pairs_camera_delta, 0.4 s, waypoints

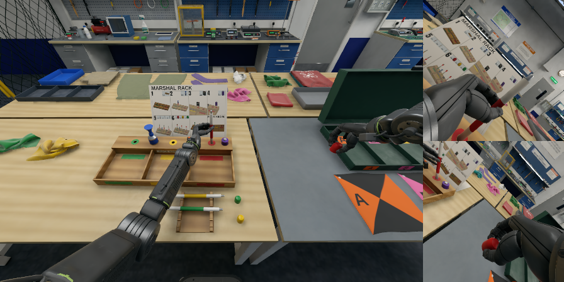R 397 19 491, 0 71 71, -4 -71 71, 18, tips 14 24 104, 20 54 105, 5 54 105, -9 36 47, -19 35 43. L -6 -69 731, 84 -37 39, 54 61 -59, 9, tips 12 -26 105, 17 -47 106, 4 -48 106, -11 -49 102, -23 -43 92. Base. Head 0 45. Camera 639, 0 -71 -71

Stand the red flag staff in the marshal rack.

R: position x=+0 y=+0 z=+0 grip=-15 thumb thumb_x=+1 thumb_y=+16 thumb_z=-5 index index_x=-1 index_y=-6 index_z=-2 middle middle_x=+0 middle_y=-9 middle_z=-4 ring ring_x=+0 ring_y=+0 ring_z=+0 little little_x=+0 little_y=+0 little_z=+0 | L: position x=-1 y=+10 z=+10 grip=-9 thumb thumb_x=+1 thumb_y=-13 thumb_z=-4 index index_x=-1 index_y=+10 index_z=-4 middle middle_x=+0 middle_y=+2 middle_z=-1 ring ring_x=+0 ring_y=+0 ring_z=+0 little little_x=+0 little_y=+0 little_z=+0 | base forward=+0 left=+0 turn_left=+0.0
